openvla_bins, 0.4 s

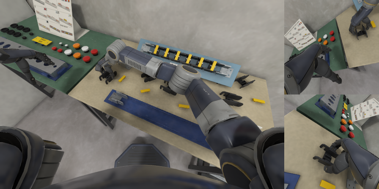R -210 -124 662, 0 53 85, -83 -48 29, 64, tips 15 7 124, 24 86 126, 6 87 125, -10 40 66, -21 39 60. L -436 -99 471, 0 53 85, -18 84 -52, 96, tips 15 12 123, 21 -106 124, 4 -106 125, -13 -107 122, -28 -104 102. Base. Head 0 58. Camera 1380, 0 -53 -85

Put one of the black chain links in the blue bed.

128 128 129 128 128 128 145 128 132 128 128 125 128 128 124 128 128 128 128 128 128 128 128 128 128 128 128 128 255 128 128 128 128 128 128 128 128 128 128 128 128 128 128 128 128 128 128 128 128
